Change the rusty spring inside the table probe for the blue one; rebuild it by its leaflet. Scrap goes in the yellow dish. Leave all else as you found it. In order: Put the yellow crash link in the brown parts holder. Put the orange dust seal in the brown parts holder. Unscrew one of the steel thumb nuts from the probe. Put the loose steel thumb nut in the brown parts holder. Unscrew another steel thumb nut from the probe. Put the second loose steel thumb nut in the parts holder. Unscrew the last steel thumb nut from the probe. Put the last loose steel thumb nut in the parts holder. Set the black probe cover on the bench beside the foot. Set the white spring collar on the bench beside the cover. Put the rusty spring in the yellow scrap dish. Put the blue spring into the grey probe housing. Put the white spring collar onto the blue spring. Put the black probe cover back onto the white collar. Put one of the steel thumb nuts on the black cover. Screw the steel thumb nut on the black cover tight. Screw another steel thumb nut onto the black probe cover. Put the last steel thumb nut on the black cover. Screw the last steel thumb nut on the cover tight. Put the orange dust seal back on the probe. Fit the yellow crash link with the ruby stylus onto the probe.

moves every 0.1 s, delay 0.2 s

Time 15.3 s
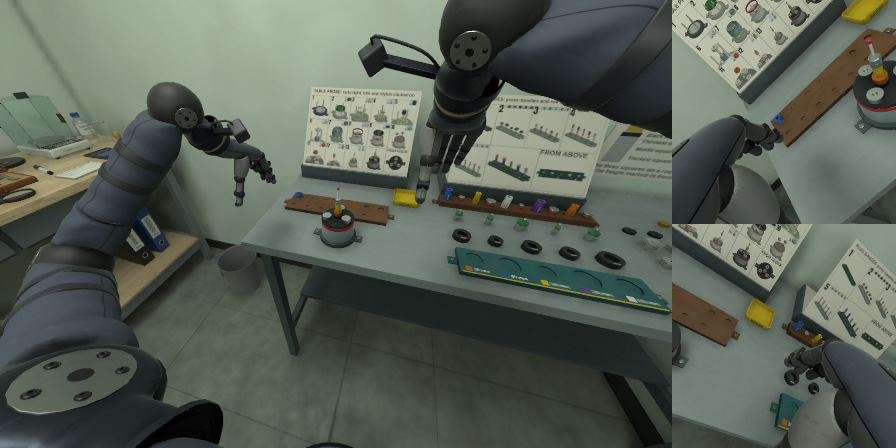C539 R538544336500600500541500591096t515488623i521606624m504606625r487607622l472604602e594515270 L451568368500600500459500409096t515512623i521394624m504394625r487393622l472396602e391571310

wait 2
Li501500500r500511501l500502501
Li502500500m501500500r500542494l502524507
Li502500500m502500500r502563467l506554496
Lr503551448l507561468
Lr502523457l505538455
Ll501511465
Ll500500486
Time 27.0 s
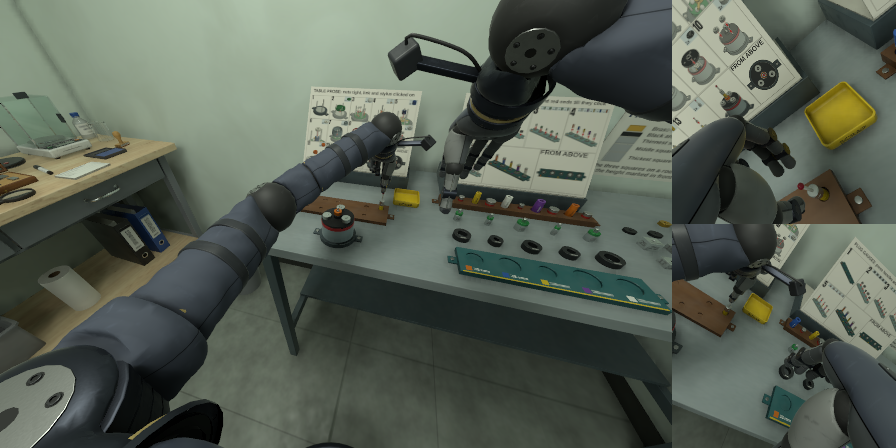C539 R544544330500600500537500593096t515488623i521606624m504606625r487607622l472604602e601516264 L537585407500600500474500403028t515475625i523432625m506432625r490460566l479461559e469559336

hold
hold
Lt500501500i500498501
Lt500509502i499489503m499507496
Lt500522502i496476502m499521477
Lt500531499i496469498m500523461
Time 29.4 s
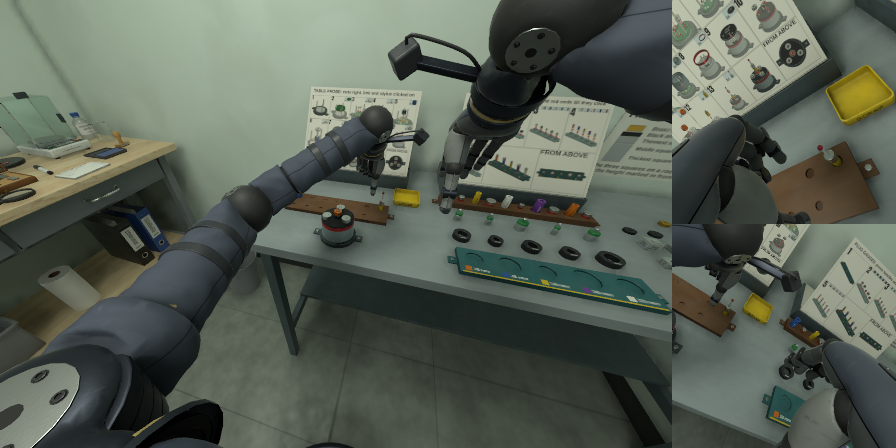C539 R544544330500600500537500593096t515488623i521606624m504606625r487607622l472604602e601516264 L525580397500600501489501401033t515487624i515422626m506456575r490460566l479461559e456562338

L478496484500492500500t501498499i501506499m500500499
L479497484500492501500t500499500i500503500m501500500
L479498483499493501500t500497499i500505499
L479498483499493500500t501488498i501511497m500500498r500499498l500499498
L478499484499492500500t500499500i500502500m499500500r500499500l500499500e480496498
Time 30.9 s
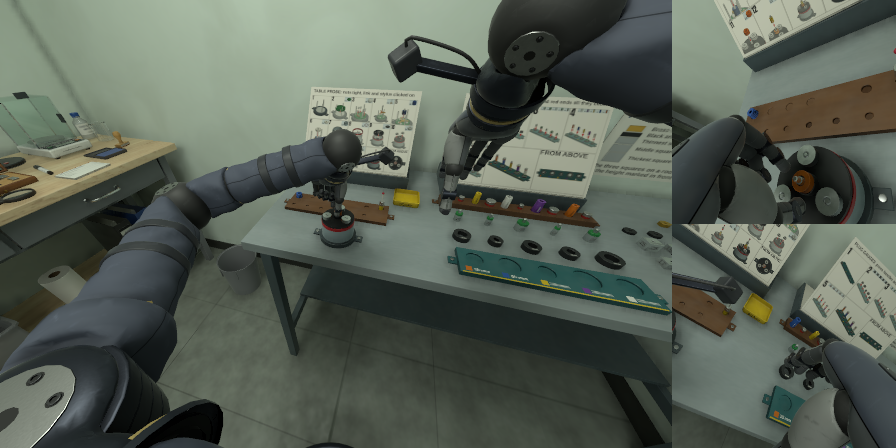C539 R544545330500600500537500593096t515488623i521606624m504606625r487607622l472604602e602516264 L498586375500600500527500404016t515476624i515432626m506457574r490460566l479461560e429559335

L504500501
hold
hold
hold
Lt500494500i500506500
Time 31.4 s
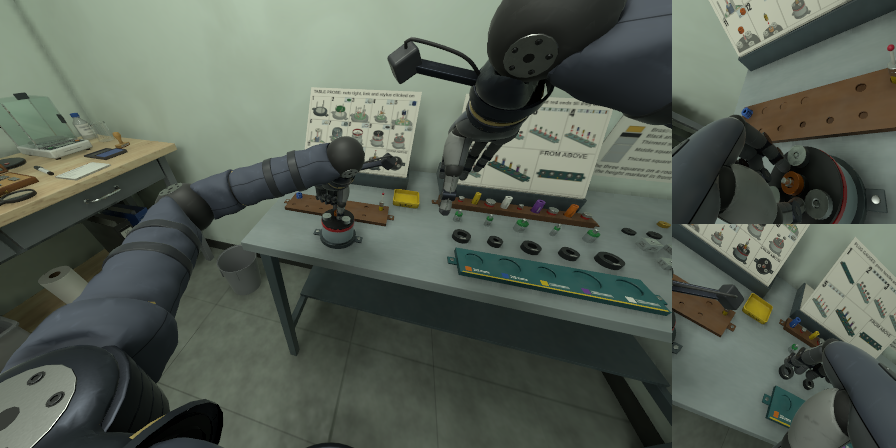C539 R544545330500600500537500593096t515488623i521606624m504606625r487607622l472604602e602517265 L500589376500600500527500404017t515476624i515432626m506457574r490460566l479461560e430559335

hold
L500500499t500494500i500506500
Lt500495500i500507500
Lt500498499i500504499
Lt501496499i501506498m500500497r500500498l500500498
L500495500t501495498r500500497
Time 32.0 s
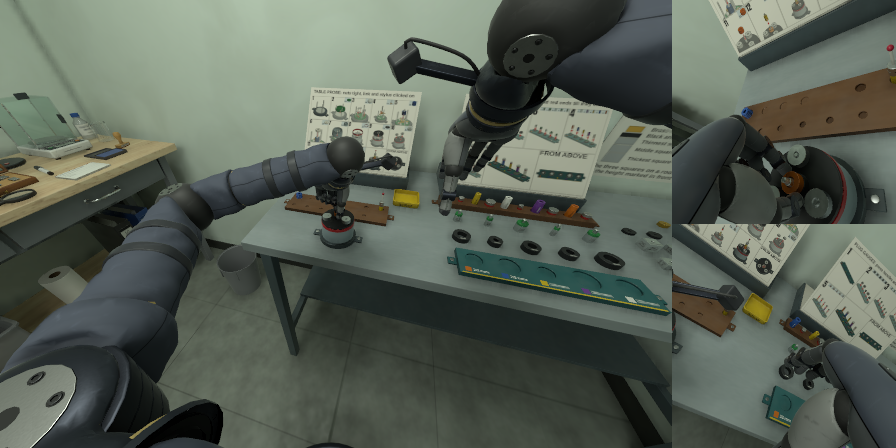C539 R544545330500600500537500593096t515488623i521606624m504606625r487607622l472604602e602517265 L500589376500600500527500404009t515470625i515437626m506457574r490460566l479461560e430560335

L500485500t501491498i501508498m500500497l501500497e502490501
Re499501500 L496478503500499500500m500500497r500500497e498480500
L489476509501498500500m500500497r500500497l501500497e493480498
L479483517500496500500m500500497e487488496
L469496526500496500500m500500497r500499498l500499498
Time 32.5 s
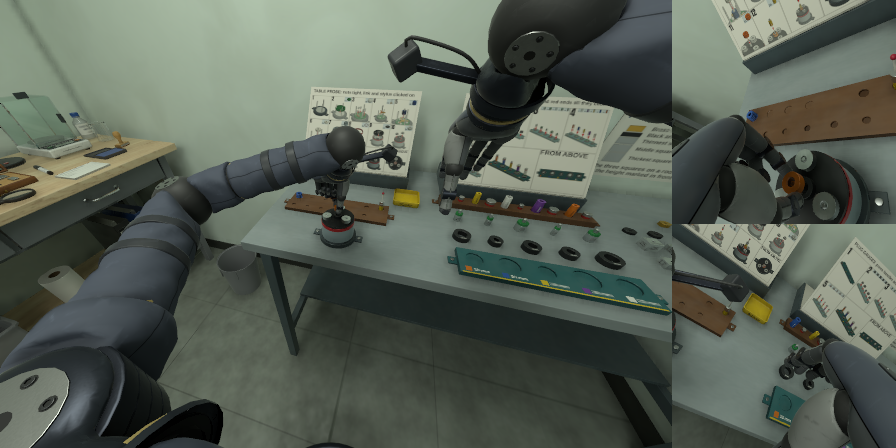C539 R544544330500600500537500593096t515488623i521606624m504606625r487607622l472604602e601516264 L499583376500600500528500404008t515470624i515439626m506456571r490460563l479461557e430555335

L463504531500496500500m500500497
L461507532500495500500i501508498r499499498l500499499
L461506531500495500500t500492498l500499499
L462505531501496500500r500499499
L462506532501496500500t500491498i501509497m500499499r500499499e488500495
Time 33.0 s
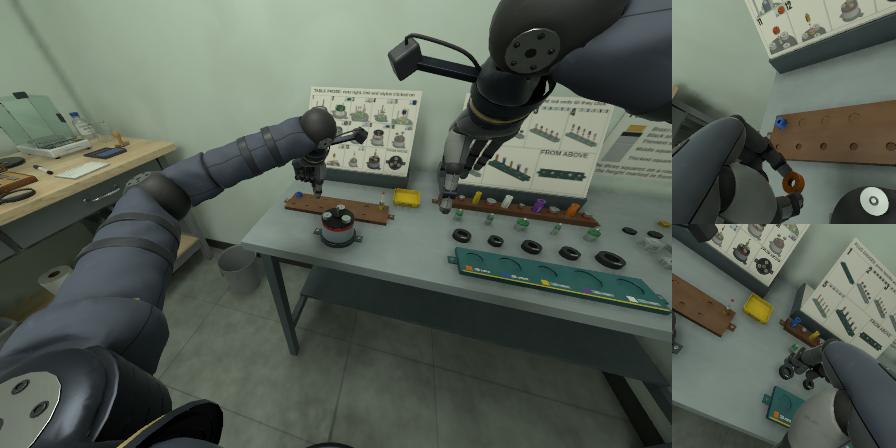C539 R544544330500600500537500593096t515488623i521606624m504606625r487607622l472604602e602516264 L483580390500600500535500406008t515470624i515439626m506456567r490459560l479460554e421553332

L462507532500495500500r500499499l500500499e491500496
L464513529501495500500m500500499e492506497
L469523525501495500500m500500499r500499499e496513498
L478530518501495500500e496512498
L489535510501496500500
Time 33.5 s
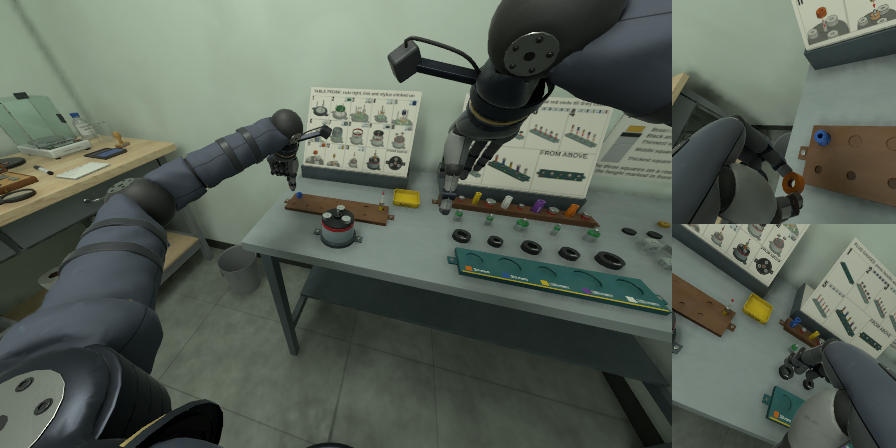C539 R544545330500600500537500593096t515488623i521606624m504606625r487607622l472604602e602516264 L462585406500600500543500410008t514470625i515439626m506455565r490458558l478459553e415555330

L496533503501497500500
L499525500500498500500
L500517500500498500500
L501512500
L501508500
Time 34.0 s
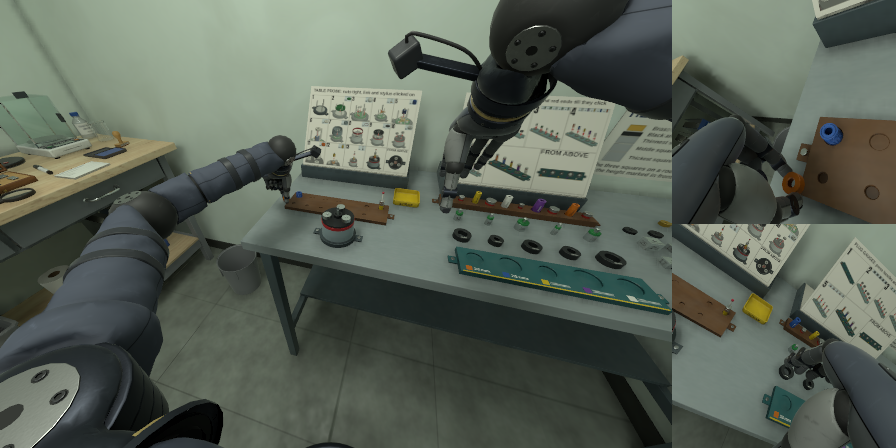C539 R544544330500600500537500593096t515488623i521606624m504606625r487607622l472604602e601516264 L455601412500600500549500413008t514470625i515439626m506455565r490457558l478459553e414561329

L500505499
L500503499
hold
hold
Lt501493498i501506498
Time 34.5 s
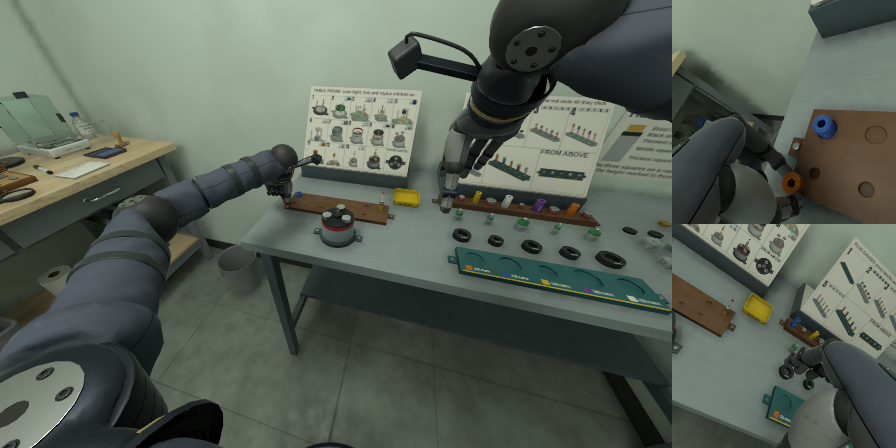C539 R544544330500600500537500593096t515488623i521606624m504606625r487607622l472604602e601516264 L456605412500600500550500413008t514470625i515439626m506455565r490457558l478459553e414562329

Lt500498500i500502500
Lt500501500i500499500
Lt500502500i500498500
Lt500503500i500497500
Lt500504500i499496500
L500500500t500505500i499494500m500502503r500502503l500501502
Lt501503500m500501504r500502504l501502503
Lt501501500r500500504l501501505
Lm500500502r500500504
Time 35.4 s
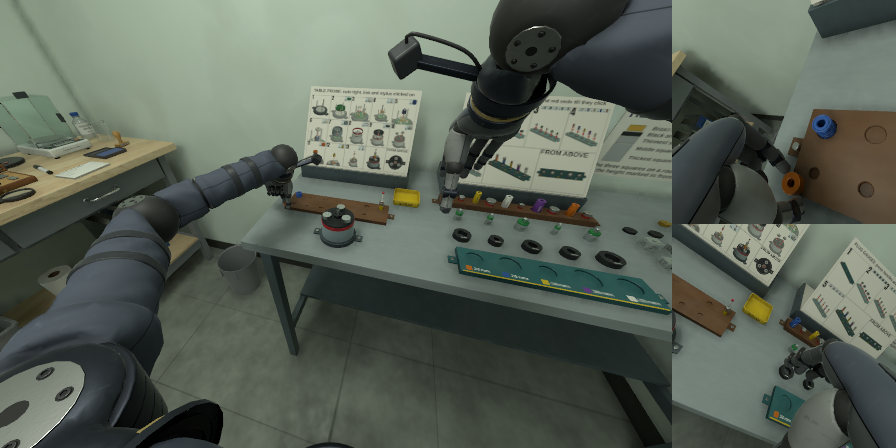C539 R544544330500600500537500593096t515488623i521606624m504606625r487607622l472604602e601516264 L456605412500600500550500413017t514476625i515432626m506457566r490459559l478460554e414562329

Lm500500502l500500503
Lm500500502
L500498500500501500500m500500502r500500502l500500502
L500488500500503500500m500500502
L500476500500506500500m500500502
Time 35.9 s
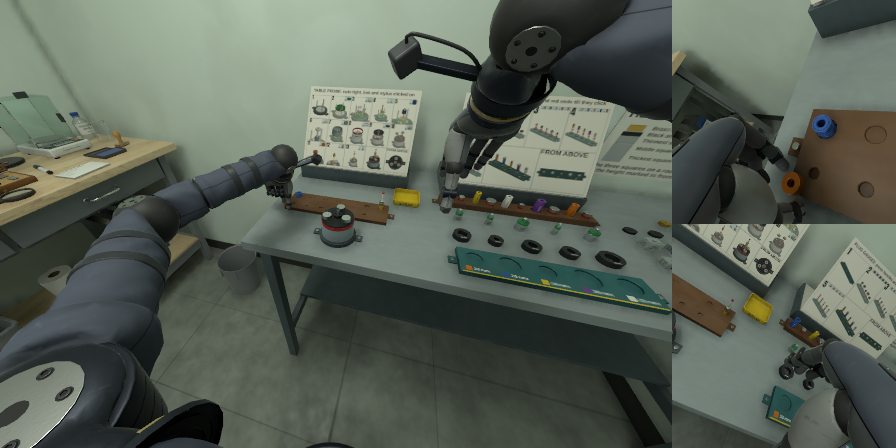C539 R544544330500600500537500593096t515488623i521606624m504606625r487607622l472604602e601516264 L456605412500600500550500413018t515476625i514430626m506457570r490459564l479461559e414562329

L501467498500511500500m500500502r500501501
L504463496500516500500m500500502
L508466492500518500500m500500502
L514472488500518500500m500499502
L521480483500518500500e494493497
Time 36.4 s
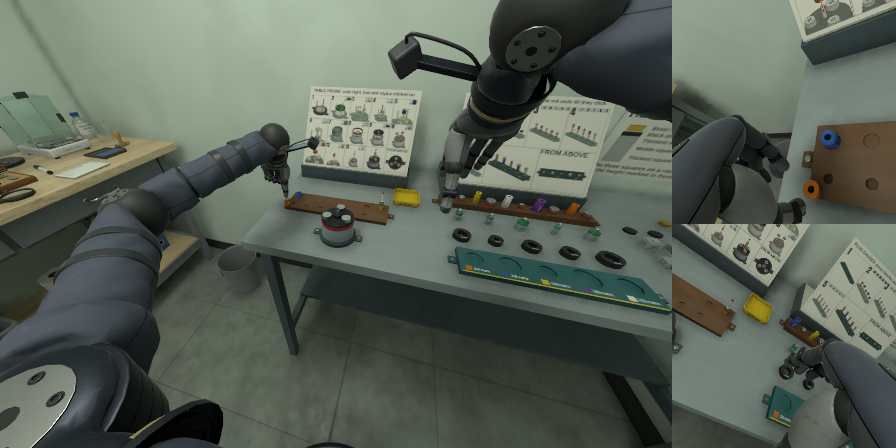C539 R544544330500600500537500593096t515488623i521606624m504606625r487607622l472604602e601516264 L457590411500600500532500405018t515476625i514430626m507457573r490460566l479461560e412558328

L527487478500518500500e495493498
L531492474500518500500
L532494473500517500500
L533495472499517500500
L533495472499518500500
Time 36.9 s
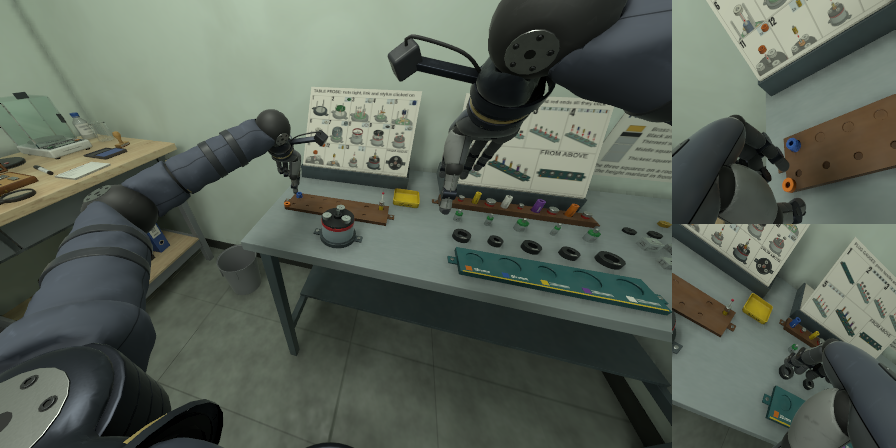C539 R544544330500600500537500593096t515488623i521606624m504606625r487607622l472604602e602516265 L470582400500600501498501400018t515476625i514430626m507457574r490460566l479461560e409556326

L533494472500518499500
L534495472500518499500
L534495472499518500500e507497505
L533495472499518500500e509497506
L533494472500518500500e510497504
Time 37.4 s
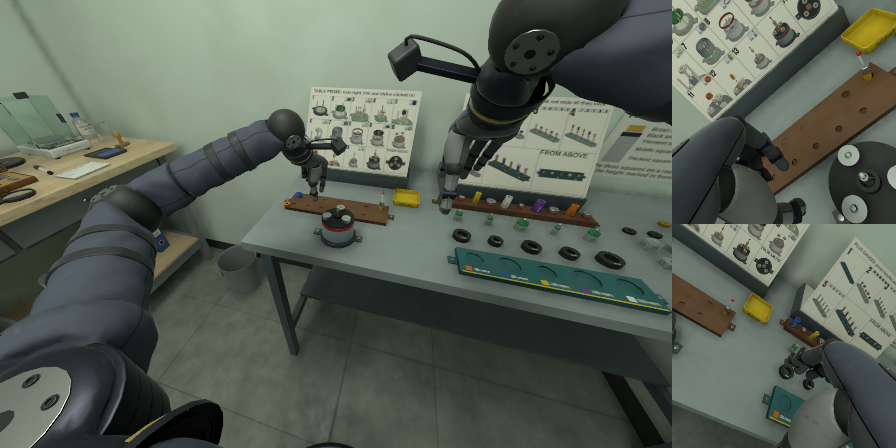C539 R544544330500600500537500593096t515488623i521606624m504606625r487607622l472604602e602516265 L489580385500600501466501406018t515476625i514430626m507457574r490460566l479461560e410556327

L532496474500518500500
L525505479499517499500
L517515485499516499500
L508521493500512500500
L502522498500508500500
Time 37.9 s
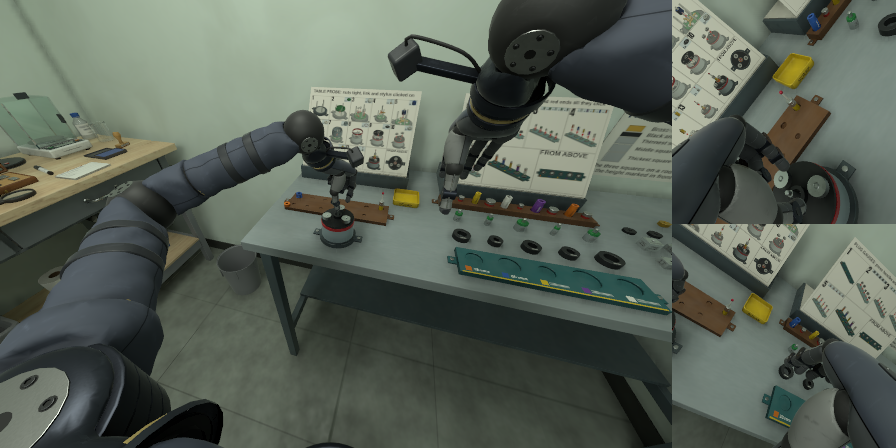C539 R544544330500600500537500593096t515488623i521606624m504606625r487607622l472604602e601516265 L504580371500600500437500422018t515476625i514430626m507457574r490460566l479461560e415555330

L500519500
L500514500
L500507499500501500500
hold
L500500500
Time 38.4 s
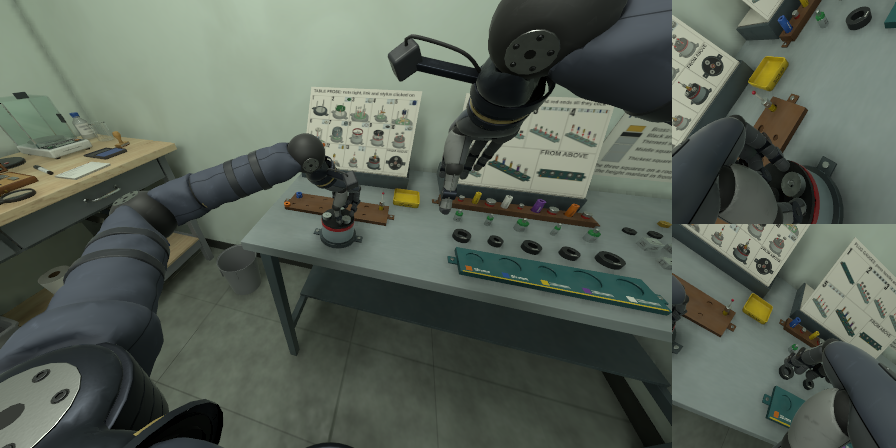C539 R544544330500600500537500593096t515488623i521606624m504606625r487607622l472604602e602516264 L506589370500600500429500429018t515476625i514430626m507457574r490460566l479461560e414560329

hold
L501500501
L506501505
L511501508
L516501500500499500500
L517500488t501494499
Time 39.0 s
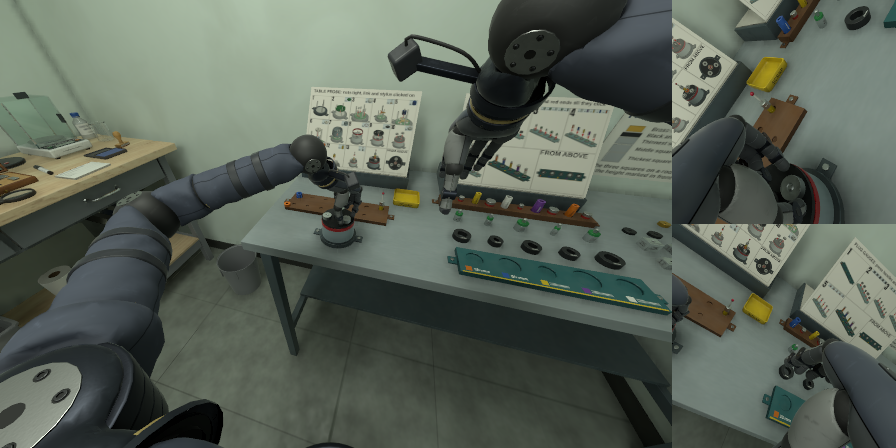C539 R544544330500600500537500593096t515488623i521606624m504606625r487607622l472604602e602516265 L507590372500600500429500430021t515479625i514430626m507457574r490460566l479461560e415561330

L503500479t502490499
L484500479t501494499
L469500500t500499500e473498487
L468499522t500501500e478496489
L488501532i500503499
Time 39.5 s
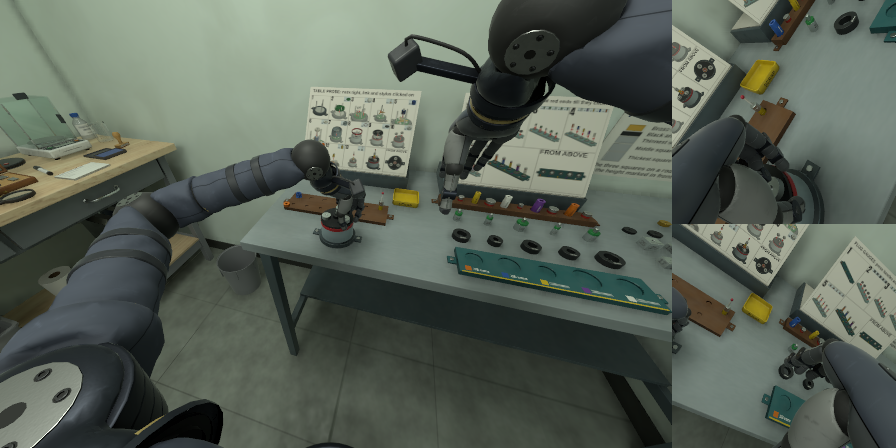C539 R544545330500600500537500593096t515488623i521606624m504606625r487607622l472604602e601516265 L507590365500600500429500429016t515474624i514430626m507457574r490460566l479461560e415561330

L511502526i501509498
L529500501i501502499
L532499477
L513499467
L490499473t508487499i500504500m500500498r500500499l500500499
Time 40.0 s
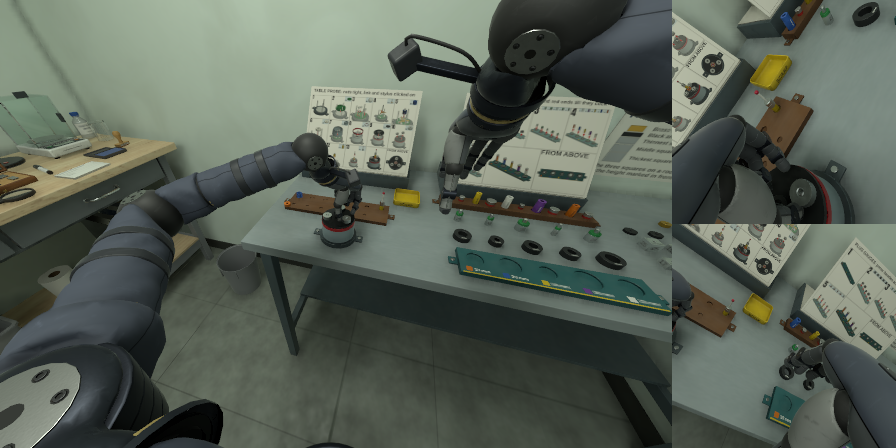C539 R544544330500600500537500593096t515488623i521606624m504606625r487607622l472604602e602516264 L508590373499600500430499429023t507481624i516431625m507456574r490460566l479461560e417560330

L471500499t502491498i500506499m500500497r500500497l501500497
L469500523t501493499m500500497
L487500533t500504501i499498500m500500502r500500501l500500501
L506501529i497505499e515496508
R497500501 L525500502
